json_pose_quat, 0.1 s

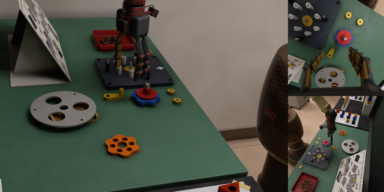R 663 -131 112, 0 0 -100, -44 90 0, 90. Camera 1029 952 693, -31 -80 -51, -95 31 9
{"arm": {"position": [0.663, -0.131, 0.112], "rotation": [0.002, 0.227, -0.974, 0.002], "gripper": 0.090}}

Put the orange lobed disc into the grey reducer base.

{"arm": {"position": [0.676, -0.073, 0.112], "rotation": [0.000, 0.261, -0.965, -0.002]}}
